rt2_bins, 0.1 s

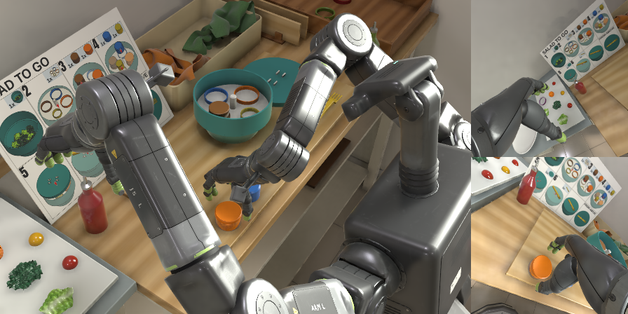R 393 147 70, 0 1 -100, 100 -3 0, 77, tips 15 1 125, 23 92 126, 6 92 125, -10 40 66, -22 39 60. L 470 399 334, 0 0 -100, -100 0 0, 96, tips 15 12 123, 21 -106 124, 4 -106 125, -13 -107 122, -28 -104 102. Base. Camera -46 742 962, 41 -57 -71, -80 -60 2

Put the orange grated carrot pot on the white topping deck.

0 128 128 121 128 128 128 51 128 128 128 128 128 128 128 128 128 128 128 128 128 128 128 128 128 128 128 128 128 0 128 128 128 128 128 128 128 128 128 128 128 128 128 128 128 128 128 128
